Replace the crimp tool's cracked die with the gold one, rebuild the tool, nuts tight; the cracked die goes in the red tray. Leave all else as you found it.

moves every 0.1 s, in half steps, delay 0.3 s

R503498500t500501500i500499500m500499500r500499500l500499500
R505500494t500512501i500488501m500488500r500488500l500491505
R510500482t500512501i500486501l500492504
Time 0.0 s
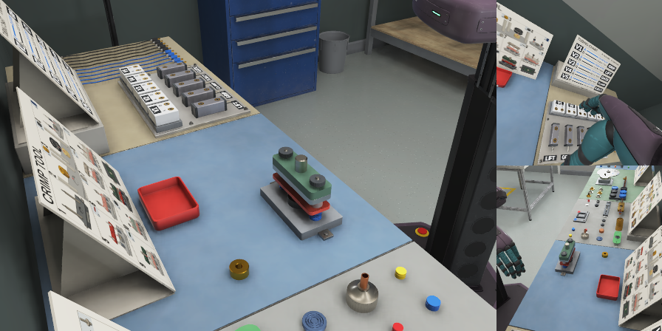C534 R484567532500600500400500495096t515488623i521606624m504606625r487607622l472604602e574457513

R515506465500498500500t500514501i500487500m500488500r500489500
R521514447t500513500i500488500m500488500r500488500l501489503
R529524429500496500500t500513500i500488500m500488500r500488500l500487502
R537532412500496500500t500512500i500489500m500488500r500489500l500488501
R540538399500494500500t500504500i500495500m500495500r500495500
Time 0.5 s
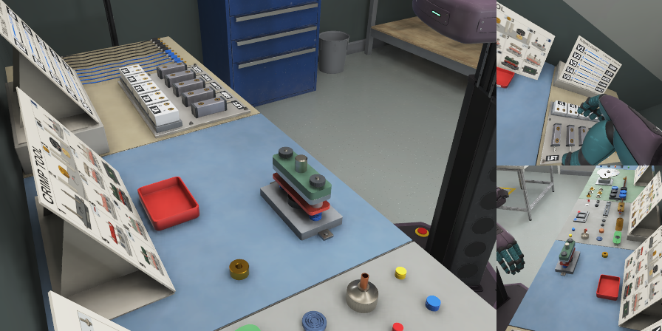C534 R486567527500600500400500494068t515505625i521587625m504590625r488591622l473591609e576456512

R545544390500494500500t500502500i500497500m500495500r500495500l500499499
R547548386500494500500t500498500i500499500m500499500r500496500l500500499
R547550386500494500500t501516498i500491499m500495499
R547548386t500502500i500499500m500499500
R547548386499494501500t501521495i500490498m500493498e464526534
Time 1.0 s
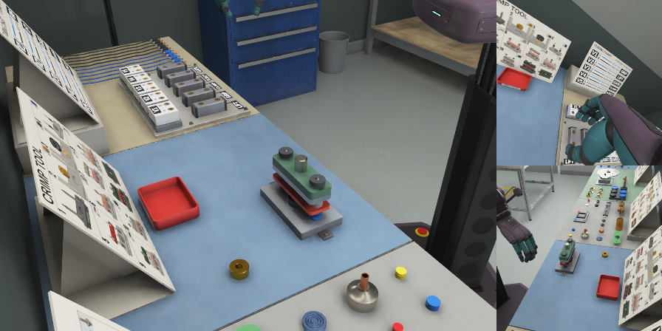C534 R494576506500600500400500491048t515515625i521577625m504578625r488578622l473579609e577456512

R545548384499494501500t499494500i500504500m500500501e452532524
R545548384499494501500m500501501e442536510
R545550384500494500500m500503501e437540489
R547550386500494500500t500496501
R545550390500494500500
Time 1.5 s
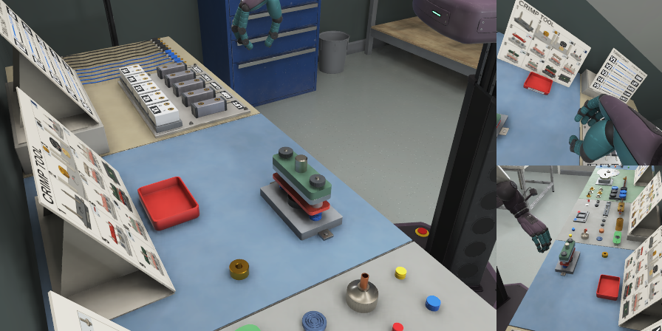C534 R503586482500600500401500487038t515522623i521574625m504575626r488577622l473579609e569461517

R541546397
R538544407500496500500
R533538422500496500500
R527534438
R522528452499496501500e463536475
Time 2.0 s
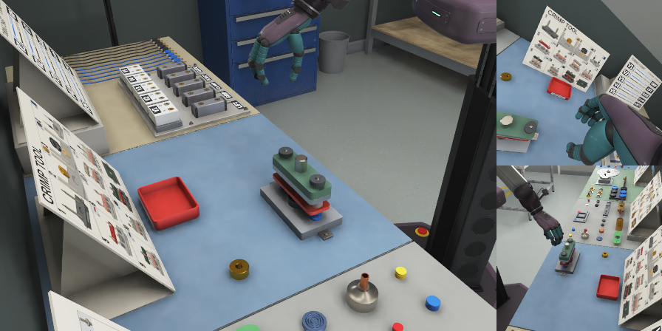C534 R512597459500600500401500483044t515517624i521576625m504576625r488577622l473579609e556470509

R514520470
R509512484
R504504496
hold
hold
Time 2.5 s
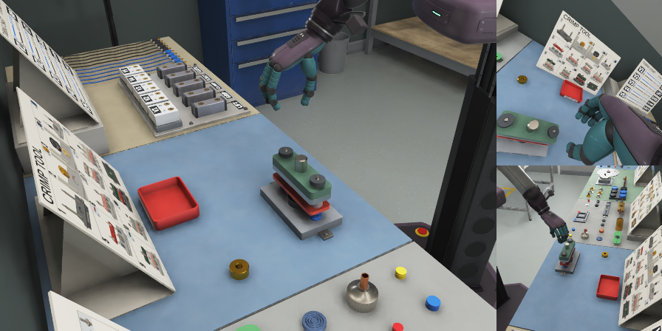C534 R516602449500600500402500481044t515518624i521576625m504576625r488577622l473579609e550475504

hold
hold
R503498503
R503496506
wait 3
R501500501
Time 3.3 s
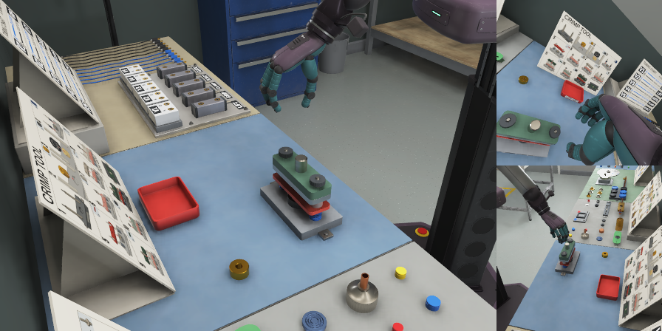C534 R516602449499600500402499481044t515518624i521576625m504576625r488577622l473579609e549476504

R500508500500502500500
R500520497
R497540494499506499500
R494560492499508499500
R492578490499510499500
R492586490500508500500e445588480
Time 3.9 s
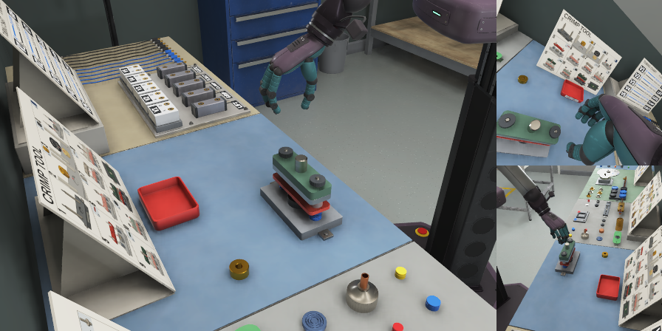C534 R516605449500600500402500482044t515518624i521576625m504576625r488577622l473579609e547479503

R495580493500508500500e452586481
R498568496e463572488
R500550497500504500500
R500536500
R501520501
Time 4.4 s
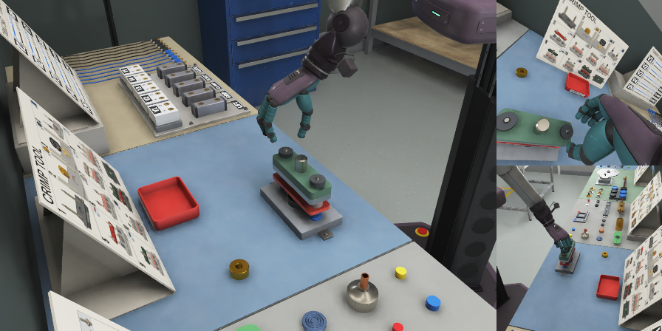C534 R514622446501600500401501488044t515518624i521576625m504576625r488577622l473579609e537495499

hold
hold
hold
R501506501t500506500i500496501m500495500r500495500l500494500
R500510500499500501500
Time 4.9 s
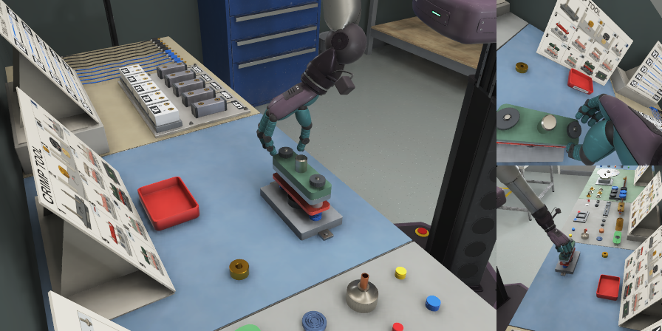C534 R514627446501600500401501489044t515518624i521576625m504576625r488577622l473579609e535499498

R500510500t500505500i500495500m500495500r500495500l500494500
Rt500504500i500493500m500495500r500494500l500494500
Rt500504500i500494500m500495500r500495500
Rt500504500i500494500m500495500r500494500l500495500
Rt500505500i500498500m500494500r500494500l500495500
Rt500505500m500494500r500494500
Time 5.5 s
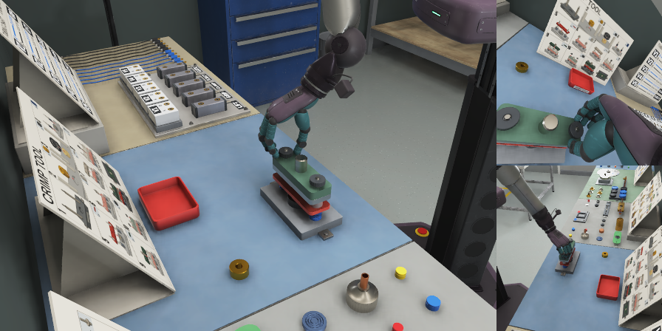C534 R513628446500600500401500489028t515525625i521568626m504568626r488568622l473569609e534501497

Rt500500499m500494500r500494500l500496500
Rt501513496i500490497m500497498l500496500
Rt502526491i499483495m500494497
R503498503500494500500t503527491m500494497
R501498501500468500500t503527490i499483494m501494497
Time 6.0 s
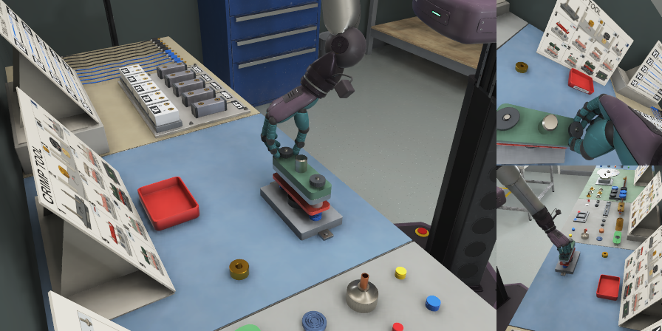C534 R513628446500600500401500489022t515527624i521567626m504563626r488559622l472562609e534501497

R501498501500436500500t503529488i500480493m501492496
R501498501500412500500t503532486i500478492e502494572
R501498501500400500500t501534485i499477492
R501498499499396501500t498533486m501492497
R503498497497394500500t494532486
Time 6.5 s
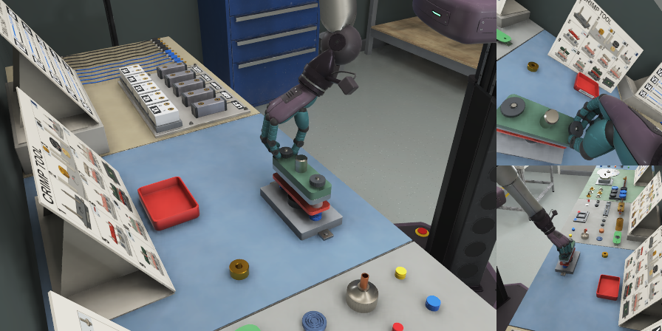C534 R514628446500600500407500462019t520530624i522566626m503562625r488559622l473561609e534500503

R501498501500396500500
R502498504500402500500
R500498506500428500500t490531486m502491496
hold
hold
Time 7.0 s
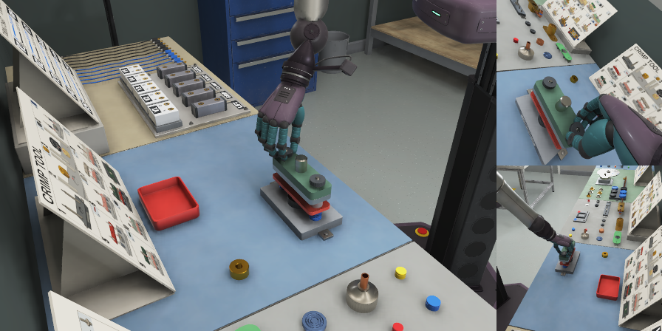C534 R514628446500600500456500410017t523531624i520565626m503563625r488559622l473561609e535504520

Ri499480493m501486494
hold
hold
R494496503t499517494i499491497m500492497
R496494502t501500500i499500500m499500500
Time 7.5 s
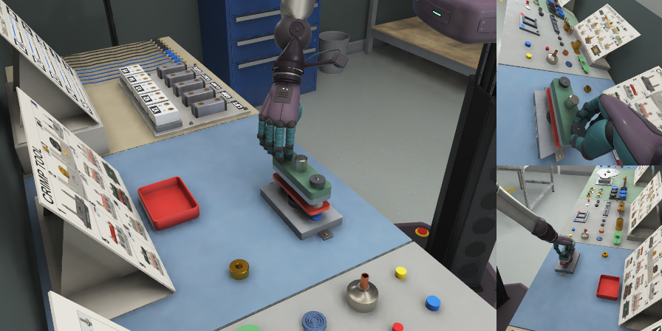C534 R514628446501600500473500404019t514531624i522564625m505566626r488559622l473561609e535507526

Rt500498500i500502500m500502500r500502500l500502500
R496496502500508500500t500497500i500504500m500504500r500505500l500505500
R497496500500546500500t500494500i499505500m500505500r500512500l500510500
R501498499500590500500i499505500m500502500r500510500l500509500e499454421
R503498497500624500500i499503499m499499499
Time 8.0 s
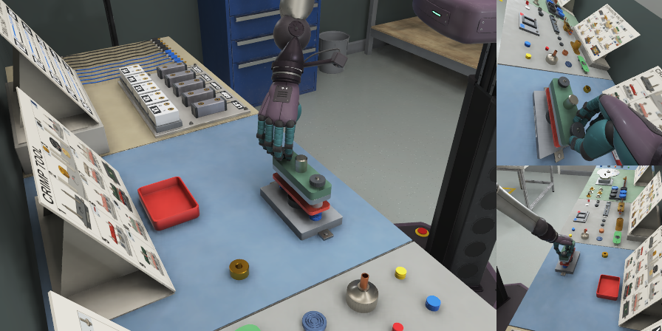C534 R514628446500600500472500404026t515528624i522567626m505569626r488561622l473563609e535507525

R504500504501632501500t500499500i499500499
R517498508501598501500t500501500m500499500
R534498501503554503500i500499500
R543498474
R538498446
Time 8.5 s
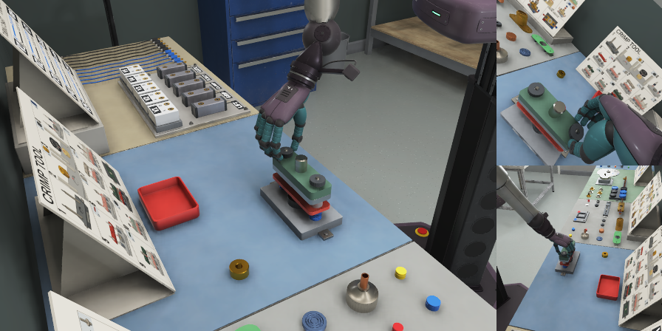C534 R514628445501600499415500447033t515523624i521571625m504570625r488571622l472572609e535499507

R506500452i500498500m500494498e499504456
R468500485m500493498e500502492
R441500538m500498499r501495499e499498540
R440498578m500500501e502494569
R479496580r500499500e502496572
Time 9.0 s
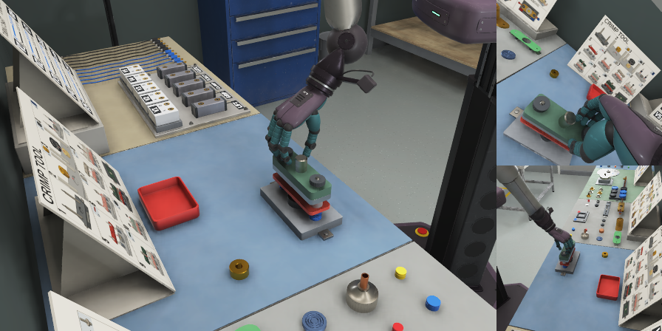C534 R517628439500600500411500455031t515524624i521570625m504569625r487572622l472572609e535499498

R515496564
R543498512t497504500r500501500
R553500465
R549500428
R547500413
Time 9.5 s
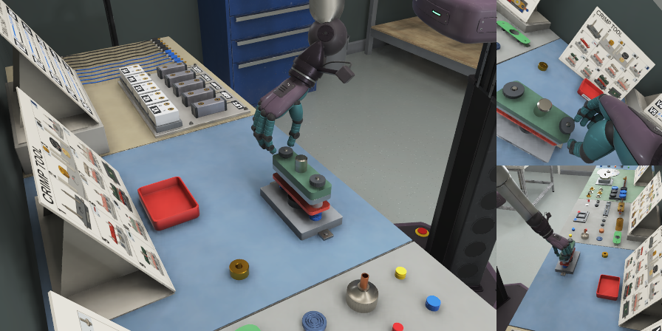C534 R513627451500600500411500455031t515524624i521570625m504569626r488570622l472572609e535499509

R511500440t501500500i501493500m501497499
R469500483i500498500m501494498r500498500e499502489
R440500540i499500500e501500538
R439498577i500501500e502496569
R479498580e504496573
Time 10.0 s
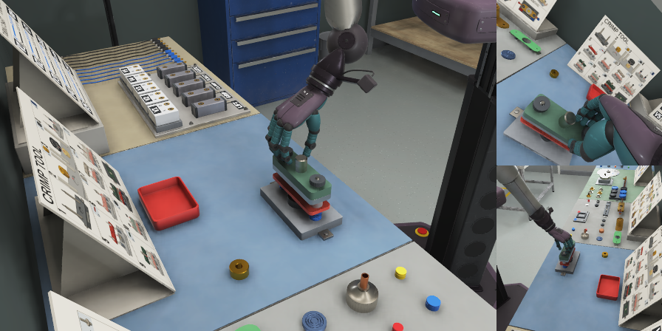C534 R517627439500600500411500455030t515524625i521569626m504570626r488572622l472572609e535499498

R514496562t495503499m500501500
R543498512t496505499
R552498466t499501500
R550498429
R545500414i501494499
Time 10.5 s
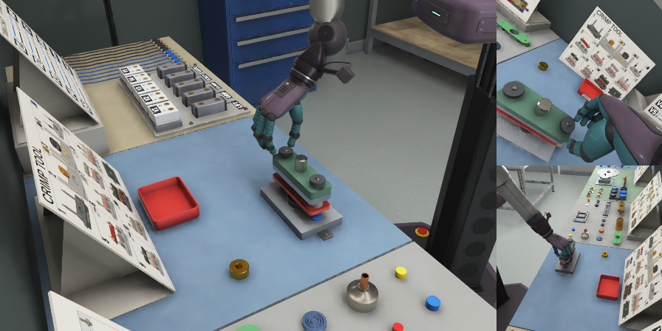C534 R513627451500600500411500455031t515524624i521570626m504570625r487570622l472572609e535499509

R510500439i500492499e497506449
R468500482i500498500m500493499e499502489
R440500537m500498500e499498537
R442498577i500501500e502496566
R480498582e504496573
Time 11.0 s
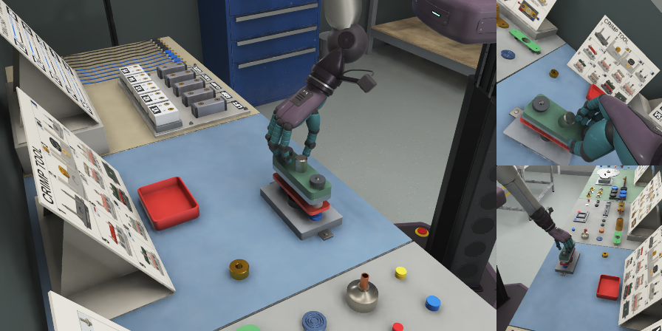C534 R518627439499600500411500455031t515524625i521569625m504571625r487573622l472572609e535499499

R515498564
R543498512t497504499
R551498465
R549498428500500500500
R545500414
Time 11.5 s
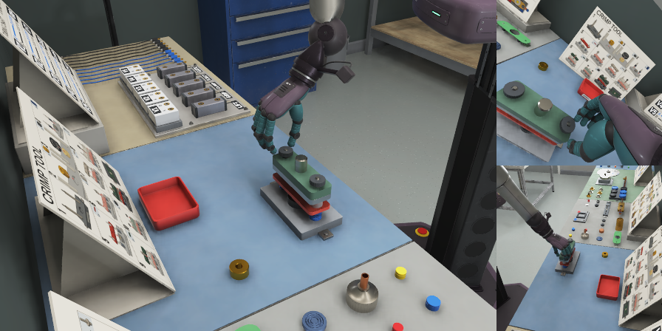C534 R513627451500600500411500455031t515524625i521570625m504570625r487570622l472572609e535499510

R511500440i500492499e496506451
R468500482i500498500m501493498e499502489
R441500538m500498499r501495499e500498535
R440498575i500501500m499500500r500499500e503494565
R480498582m500501500e504496573
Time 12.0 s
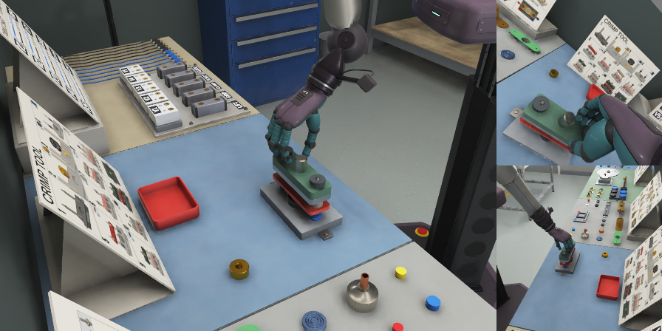C534 R517627439500600500411500455030t515524624i521569625m504570625r487571622l472572609e535500499

R512498567
R527498538
Rt500501500
hold
hold
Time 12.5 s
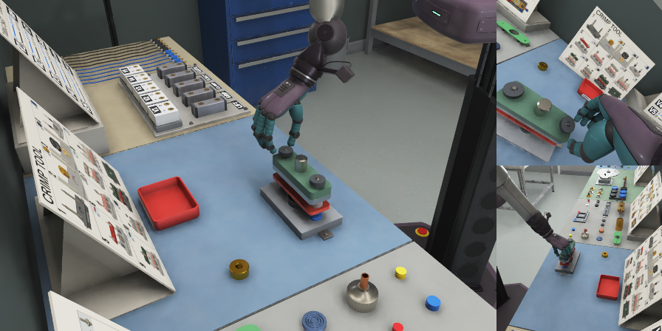C534 R513627452500600500411500455031t515524624i521569625m504570625r487570622l472572609e535499511

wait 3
R503500500
hold
Ri500498500
hold
hold
R519498476
R534498450
R545498420
R546500410
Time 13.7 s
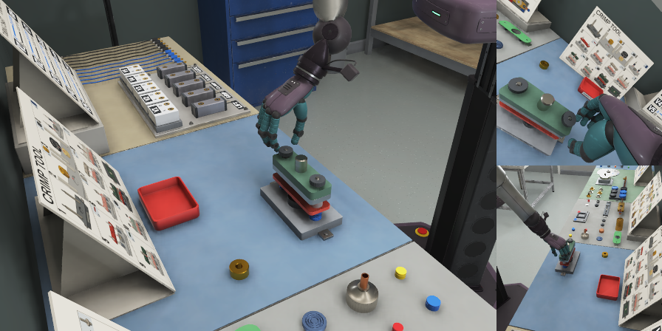C534 R513627452500600500411500455031t515524624i521570626m504570625r487570622l472572609e535499511

R512500438i501491498e496508453
R469500483i500498499m500493499
R440498540i500501500m500498500r502495499
R439498577r501498499
R477498582m500501500
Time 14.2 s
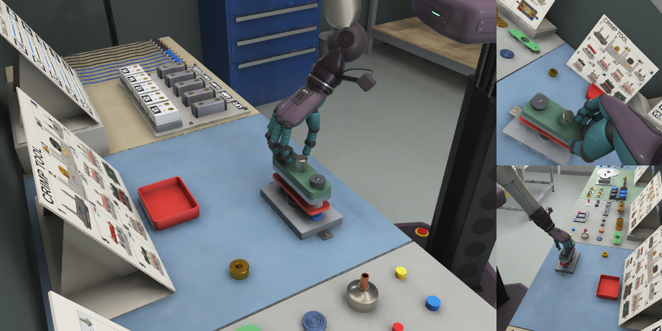C534 R518627439500600500411500455030t515524624i521568625m504570625r487573622l472572609e534500500

R513498563r499500500
R542498513t497504499
R552498466r500501500e495508476
R550498429e493510442
R547500413e492512428
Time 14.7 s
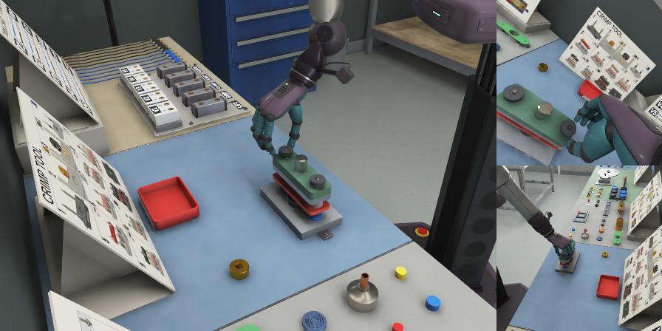C534 R512627451500600500411500455031t515523625i521569625m504570625r487570621l472572609e535499510

R512500438i500492499
R469500480i500498500m501493499
R441500538m500498500r501495500
R439498577i500501500
R479498583m500501500
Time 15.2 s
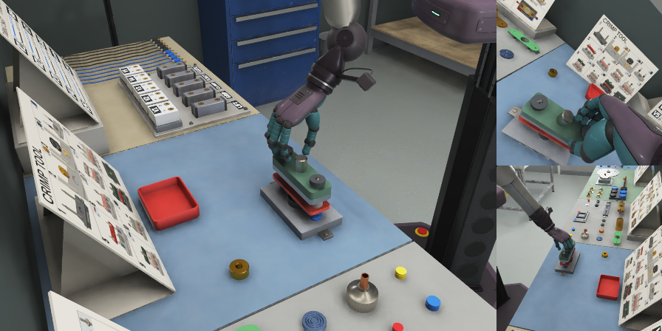C534 R518627439500600500411500455031t515524624i521569625m504571625r487573622l472572609e534500500

R515498564t496502500r499500500e505500561
R543498512t497504500r500501500e500506518
R552498463e495508476
R550498427
R547500413t501500500
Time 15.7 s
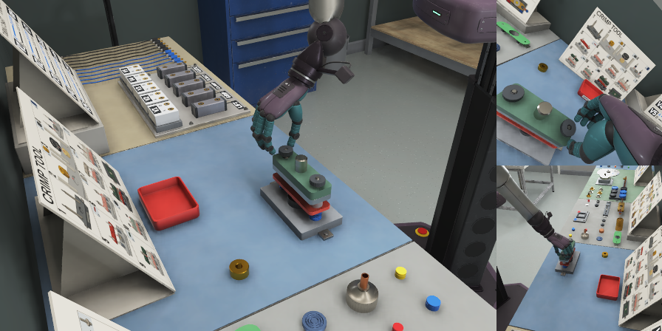C534 R512627451500600500411500455032t515523624i521569625m504570625r487570622l472572609e535500511

R511500440i501493499
R469500480i500498500m501493498r500497499
R440498537m500498500r500494499
R440498575i500501500r500498500e503494568
R479498583
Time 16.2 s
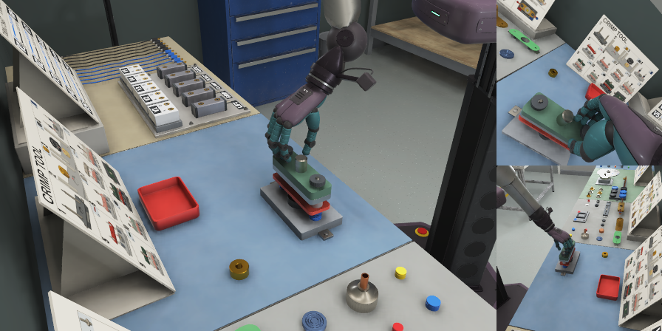C534 R518627439500600500411500455031t515524625i521569625m504571625r487573622l472572609e534500501

R515498564t495502499r500501500
R543498512t495505499
R552498463t499501500
R550498427
R545500414i501494499e492512428
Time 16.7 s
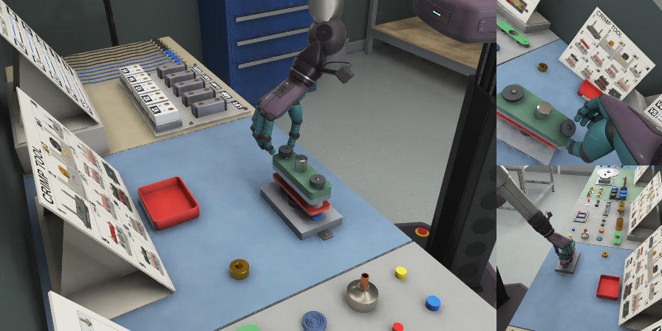C534 R511627450500600500411500455032t516523625i521570625m504569626r487570622l472572609e535500511

R511500440i500493500
R469500483i500498500m501494498
R440498540m500499499r501495499
R440498575i500501500
R479498580
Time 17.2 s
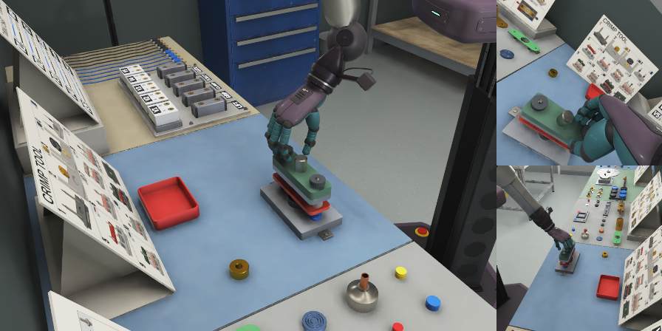C534 R518627439500600500411500455031t515524625i521569625m504570626r487573622l472572609e534501501

R516498563e505500561
R543498512t497505499
R552498466t499502500
R550500429
R545500414i501494499
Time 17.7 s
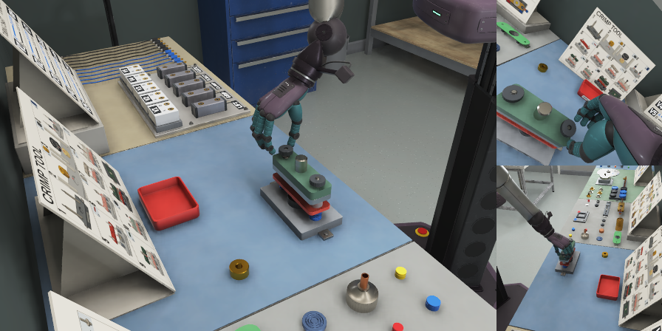C534 R512627451500600500411500455032t515523625i521570625m504570625r487570621l472572609e535500512

R511500440t500499500i500493499
R472500480i500498500m501494499e499502486
R458498529i499500500m500499500
R472498555i500501500
R493498550
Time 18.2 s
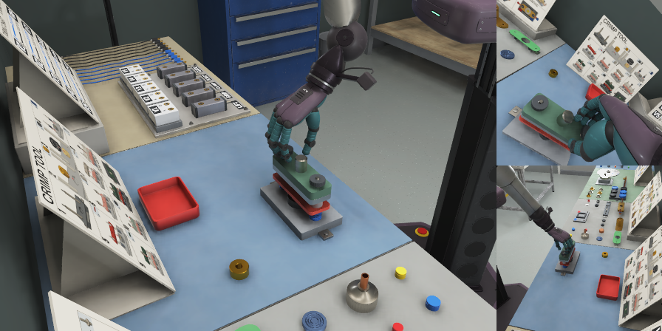C534 R518627439500600500411500455031t515524625i521569625m504570625r487572622l472572609e534501502

hold
hold
hold
hold
R501500501t500506500i500495500m500495500r500495500l500495500
